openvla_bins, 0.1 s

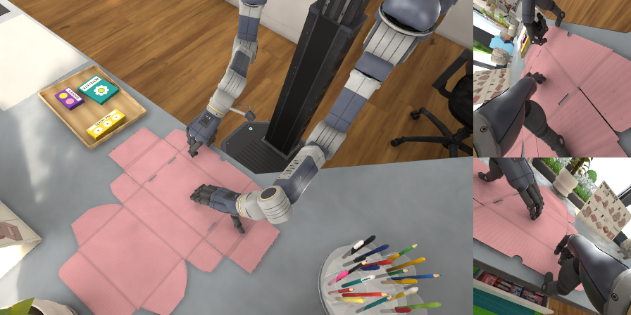R -113 -23 926, -21 60 77, -61 54 -58, 27, tips 17 18 106, 16 77 107, 6 44 74, -10 40 66, -21 39 60. L -52 165 838, -32 65 69, 74 63 -25, 96, tips 15 37 105, 20 -130 107, 4 -130 108, -13 -131 105, -30 -124 84. Base. Camera 1554, 11 -51 -86

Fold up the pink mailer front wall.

128 127 125 128 128 128 69 128 128 128 128 128 128 128 128 128 128 128 128 128 128 128 128 128 128 128 128 128 255 127 128 128 128 128 128 128 128 128 128 128 128 128 128 128 128 128 128
